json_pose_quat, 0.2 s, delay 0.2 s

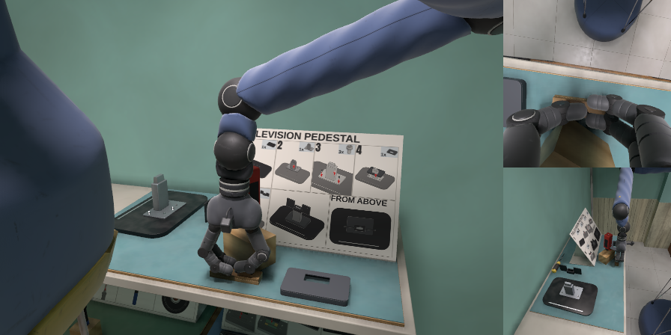R 560 -207 851, 0 3 -100, 8 100 3, 0, tips 0 -12 158, 15 9 159, -15 9 160. Base. Camera -116 -339 1290, 95 13 -29, 13 -99 -1
{"arm": {"position": [0.560, -0.207, 0.851], "rotation": [0.001, 0.042, 0.999, 0.015], "gripper": 0.000, "thumb": [0.000, -0.012, 0.158], "index": [0.015, 0.009, 0.159], "middle": [-0.015, 0.009, 0.160]}, "base": [0.000, 0.000, 0.000]}

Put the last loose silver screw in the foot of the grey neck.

{"arm": {"position": [0.561, -0.206, 0.858], "rotation": [0.000, 0.042, 0.999, 0.015], "thumb": [0.000, -0.010, 0.157], "index": [0.015, 0.008, 0.159], "middle": [-0.015, 0.008, 0.159]}}
